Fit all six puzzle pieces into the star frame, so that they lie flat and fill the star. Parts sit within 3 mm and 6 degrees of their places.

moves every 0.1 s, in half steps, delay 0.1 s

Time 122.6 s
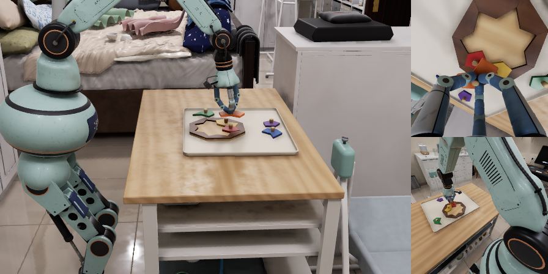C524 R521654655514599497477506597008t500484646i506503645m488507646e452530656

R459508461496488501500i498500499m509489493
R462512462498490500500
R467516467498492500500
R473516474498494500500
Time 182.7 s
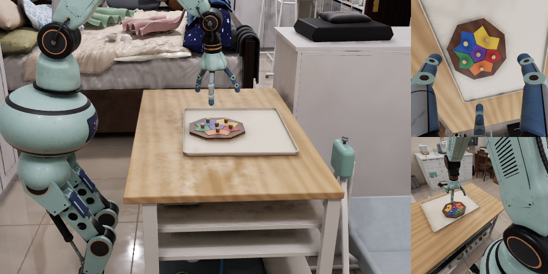C524 R510635650506600505574498432142t500418647i571541647m429541647e438517651

R487470466499506502500
R487476464499506502500
R486478462
R486480460500506500500
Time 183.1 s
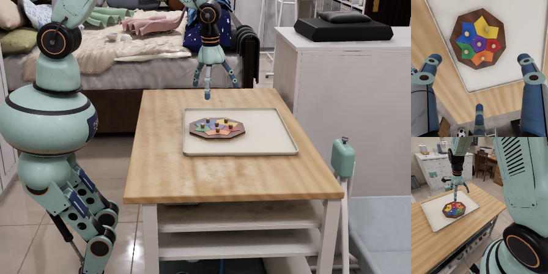C524 R507629643505600504570499429142t500418647i571541647m429541647e434514649

R485482458498506500500
R484484461499506502500
R483488459499506502500
R485488456499506502500
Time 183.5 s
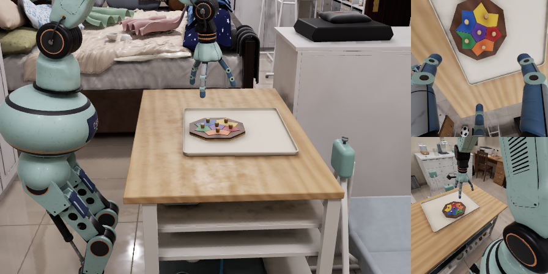C524 R504625634505600503567499426142t500418647i571541647m429541647e431512646

R485488456499504502500
R485490456499506502500
R483494457
R483494457498504500500
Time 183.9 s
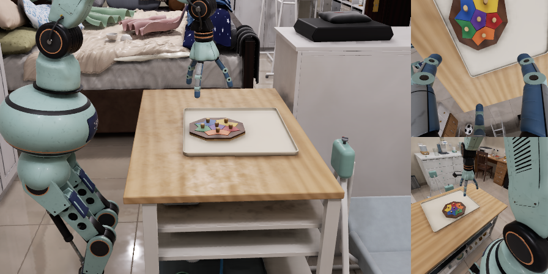C524 R500623624504600502564499423142t500418647i571541647m429541647e429511643

R483494457499506502500
R483496457499506502500
R483496457499506502500
R483496457498506500500
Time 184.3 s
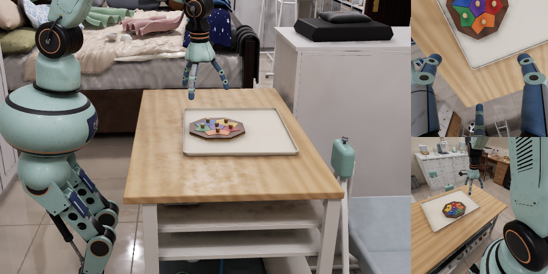C524 R496622615503600502561500421142t500418647i571541647m429541647e428510641

R485496456498506500500
R485498456499506502500
R482498455499506502500
R483498457
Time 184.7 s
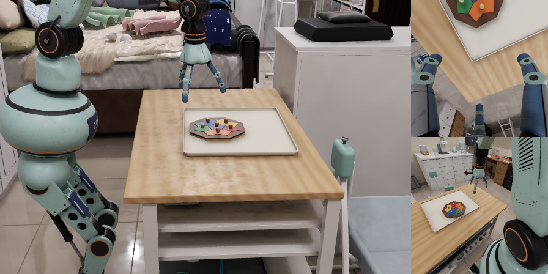C524 R493621606502600501558500418142t500418647i571541647m429541647e427510638

R483498459500504502500
R486500460499506502500
R489500466498506500500
R488500470498504500500
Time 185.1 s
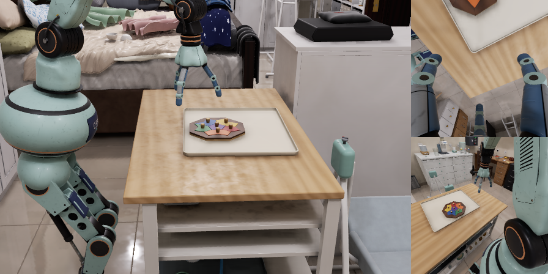C524 R489621597501600500555500416142t500418647i571541647m429541647e426511634

R489500474
R492500477500502500500
R496500484500502500500
R496500491
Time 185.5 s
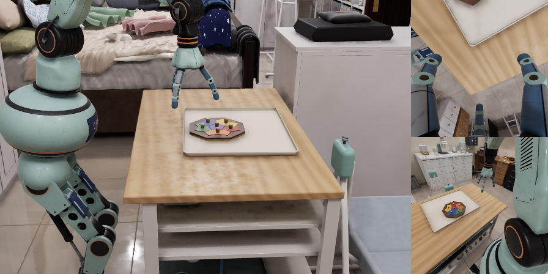C524 R487621591501600501553500415142t500418647i571541647m429541647e426511633

R497500495
hold
hold
hold
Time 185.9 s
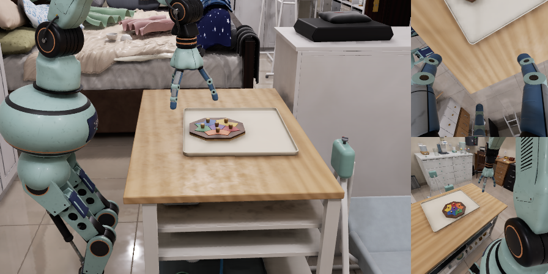C524 R487621590501600500553500415142t500418647i571541647m429541647e426511632

hold
hold
hold
hold
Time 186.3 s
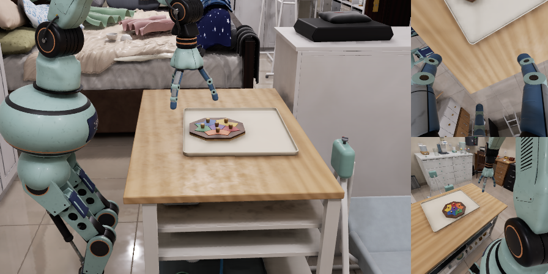C524 R487621590501600500553500415142t500418647i571541647m429541647e426511632

hold
hold
hold
hold
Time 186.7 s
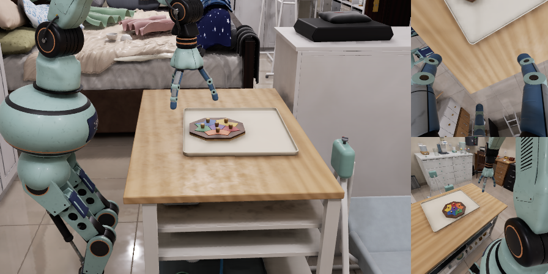C524 R487621590501600500553500415142t500418647i571541647m429541647e426511632

done
